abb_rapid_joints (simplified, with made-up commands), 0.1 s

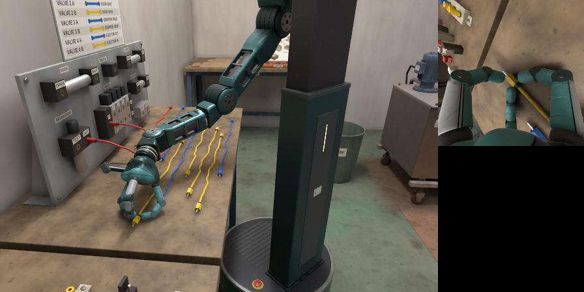R joints -91 42 39 87 -43 86, -75 653 811, -46 47 -75, 53 -54 -66, 26, tips 0 -21 136, 19 11 136, -19 11 136. Torso joints 610. Base. Camera -690 864 1290, 71 -56 -42, -62 -78 -2
MoveAbsJ [-91.2,41.8,39.0,87.1,-42.7,85.9], v10, fine, tool0;
g_MoveTo 25.9;
Set_thumb [0.0,-20.7,136.1];
Set_index [18.7,10.8,136.0];
Set_middle [-18.6,10.7,136.1];
Set_torso [609.9];
Set_base [0.0,0.0,0.0];

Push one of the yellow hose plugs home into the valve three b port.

MoveAbsJ [-91.3,41.9,38.3,87.8,-42.7,85.1], v30, fine, tool0;
g_MoveTo 19.0;
Set_thumb [0.0,-17.4,136.2];
Set_index [14.7,8.8,136.0];
Set_middle [-14.6,8.8,136.1];
Set_base [-0.1,0.0,0.0];
